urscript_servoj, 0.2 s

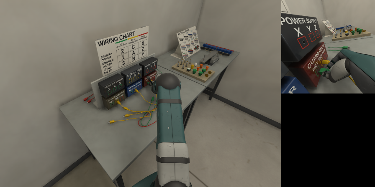R joints 30 55 82 -17 69, 746 -354 48, 79 20 -59, 20 -98 -5, 0, tips 16 38 123, 16 55 125, 7 45 63. Torso joints 598. Base. Head -29 41. Camera 14 131 708, 66 -36 -66, -48 -88 0
servoj([0.5236, 0.9519, 1.4368, -0.2931, 1.2032])
rq_move(255)
set_thumb([0.016, 0.038, 0.123])
set_index([0.016, 0.055, 0.125])
set_middle([0.007, 0.045, 0.063])
set_torso([0.598])
set_base([0.000, 0.000, 0.0000])
set_head([-0.4980, 0.7193])

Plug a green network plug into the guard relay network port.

servoj([0.5159, 0.9579, 1.4299, -0.3001, 1.2266])
set_thumb([0.023, 0.073, 0.104])
set_index([0.024, 0.020, 0.103])
set_head([-0.4968, 0.7193])
